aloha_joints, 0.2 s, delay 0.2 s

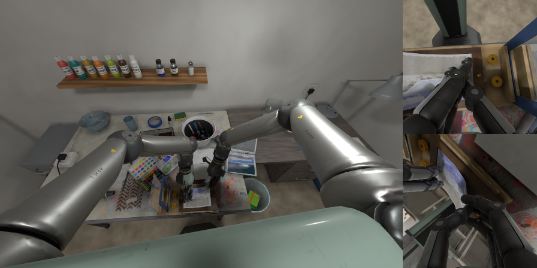R joints 77 22 -133 81 -34 30 -152, 375 -90 74, -47 37 -80, 42 -70 -57, 0, tips 0 -3 143, 23 -6 142, 0 9 147, -23 -5 142. L joints 69 -5 -127 58 -70 27 51, 348 45 58, -55 13 -82, 24 97 0, 0, tips 0 -22 143, 23 -3 154, 0 -32 158, -23 -7 155. Torso joints 873. Base. Head -9 52. Camera 129 -13 853, 61 -9 -78, -15 -99 0
[1.201, -0.092, -2.223, 1.005, -1.229, 0.477, 0.885, 0.00, 0.000, -0.022, 0.143, 0.023, -0.003, 0.154, 0.000, -0.032, 0.158, -0.023, -0.007, 0.155, 1.346, 0.382, -2.323, 1.422, -0.600, 0.527, -2.645, 0.00, 0.000, -0.003, 0.143, 0.023, -0.006, 0.142, 0.000, 0.009, 0.147, -0.023, -0.005, 0.142, 0.873, 0.000, 0.000, 0.000, -0.151, 0.899]

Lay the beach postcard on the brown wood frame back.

[1.193, -0.100, -2.233, 0.987, -1.228, 0.479, 0.881, 0.00, 0.000, -0.037, 0.132, 0.023, -0.009, 0.156, 0.000, -0.015, 0.156, -0.023, -0.012, 0.156, 1.328, 0.379, -2.326, 1.400, -0.590, 0.529, -2.648, 0.00, 0.000, 0.007, 0.138, 0.023, -0.006, 0.141, 0.000, -0.014, 0.135, -0.023, -0.006, 0.141, 0.872, 0.000, 0.000, 0.000, -0.153, 0.899]
